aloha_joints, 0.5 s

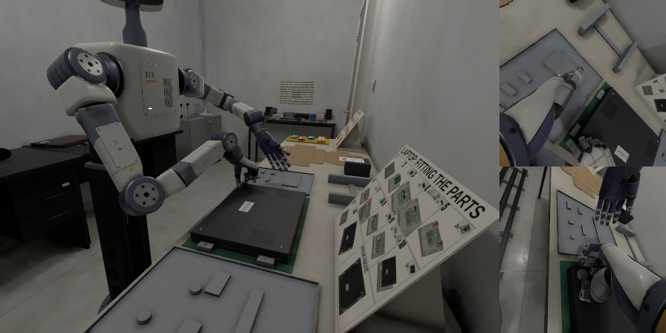R joints 28 5 -64 106 21 -74 11, 380 154 19, 2 2 -100, 49 87 3, 11, tips 7 29 106, 29 65 108, 6 45 70, -9 41 62, -21 41 56. L joints 6 77 -29 127 53 -43 129, 465 256 110, 30 -81 -50, -54 -58 61, 30, tips 56 -104 74, 27 -143 97, 4 -154 102, -18 -145 97, -40 -123 85. Torso joints 719. Base. Camera 688 -690 380, -31 90 -30, 94 33 3
[0.108, 1.352, -0.500, 2.215, 0.918, -0.744, 2.247, 0.31, 0.056, -0.104, 0.074, 0.027, -0.143, 0.097, 0.004, -0.154, 0.102, -0.018, -0.145, 0.097, -0.040, -0.123, 0.085, 0.480, 0.080, -1.113, 1.842, 0.366, -1.293, 0.196, 0.12, 0.007, 0.029, 0.106, 0.029, 0.065, 0.108, 0.006, 0.045, 0.070, -0.009, 0.041, 0.062, -0.021, 0.041, 0.056, 0.719, 0.000, 0.000, 0.000]

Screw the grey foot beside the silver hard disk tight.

[0.107, 1.354, -0.501, 2.213, 0.921, -0.741, 2.245, 0.31, 0.057, -0.104, 0.074, 0.027, -0.143, 0.097, 0.004, -0.153, 0.103, -0.018, -0.145, 0.098, -0.040, -0.122, 0.085, 0.481, 0.079, -1.113, 1.840, 0.366, -1.293, 0.196, 0.00, 0.011, 0.038, 0.105, 0.025, 0.054, 0.106, 0.006, 0.045, 0.070, -0.009, 0.041, 0.062, -0.021, 0.041, 0.056, 0.719, 0.000, 0.000, 0.000]
